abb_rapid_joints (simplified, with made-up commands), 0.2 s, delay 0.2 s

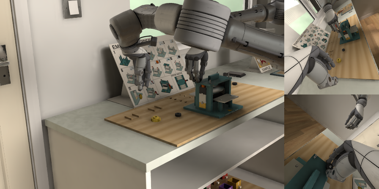R joints 96 41 -78 102 112 -51 -18, 587 74 911, 0 0 -100, -6 100 0, 16, tips 16 33 134, 25 66 135, 7 65 135, -11 43 71. L joints 101 97 -94 107 131 -57 -39, 568 403 957, 0 0 -100, -50 87 0, 29, tips 15 -28 134, 25 -74 135, 7 -74 135, -12 -74 131. Torso joints 555. Base. Camera -283 1229 1281, 69 -67 -29, -70 -71 -3
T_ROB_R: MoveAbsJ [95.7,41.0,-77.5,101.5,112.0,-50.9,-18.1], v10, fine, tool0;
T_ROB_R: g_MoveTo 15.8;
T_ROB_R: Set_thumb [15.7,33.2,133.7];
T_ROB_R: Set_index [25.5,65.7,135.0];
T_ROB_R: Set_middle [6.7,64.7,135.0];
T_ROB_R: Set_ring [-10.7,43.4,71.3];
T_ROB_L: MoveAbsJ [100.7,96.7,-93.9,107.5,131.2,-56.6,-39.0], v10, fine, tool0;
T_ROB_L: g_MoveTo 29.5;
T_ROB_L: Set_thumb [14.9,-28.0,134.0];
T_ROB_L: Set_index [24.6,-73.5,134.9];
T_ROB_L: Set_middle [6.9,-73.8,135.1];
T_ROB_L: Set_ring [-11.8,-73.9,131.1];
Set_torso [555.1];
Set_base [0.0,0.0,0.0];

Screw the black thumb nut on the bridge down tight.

T_ROB_R: MoveAbsJ [103.9,44.3,-93.0,115.2,76.2,-40.8,45.3], v400, fine, tool0;
T_ROB_R: g_MoveTo 0.0;
T_ROB_R: Set_thumb [18.7,61.4,124.0];
T_ROB_R: Set_index [23.5,54.8,130.6];
T_ROB_R: Set_middle [5.9,52.7,129.9];
T_ROB_R: Set_ring [-10.6,43.4,65.8];
T_ROB_L: MoveAbsJ [100.6,96.7,-93.9,107.4,131.3,-56.7,-39.2], v10, fine, tool0;
T_ROB_L: Set_thumb [14.9,-28.8,133.6];
T_ROB_L: Set_index [24.6,-74.1,135.0];
T_ROB_L: Set_middle [6.9,-74.5,135.1];
